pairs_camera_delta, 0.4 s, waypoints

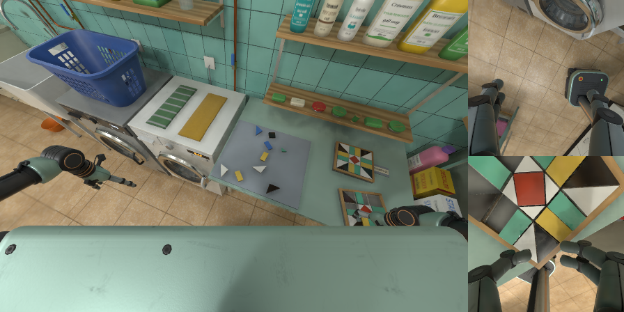R 573 309 693, 0 50 86, 60 69 -40, 39, tips 0 -29 130, 12 27 131, -12 27 131. L -511 124 671, 0 50 87, 100 0 0, 126, tips 0 75 145, 12 -74 147, -12 -74 147. Base. Camera 801, 0 -50 -87

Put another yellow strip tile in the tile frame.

R: position x=-114 y=-91 z=+49 rotation rx=+0.1 ry=-3.1 rz=-5.7 grip=-3 thumb thumb_x=+0 thumb_y=+2 thumb_z=+0 index index_x=+0 index_y=-1 index_z=-1 middle middle_x=+0 middle_y=-1 middle_z=-1 | L: position x=+0 y=+0 z=+0 | base forward=+0 left=+0 turn_left=+0.0
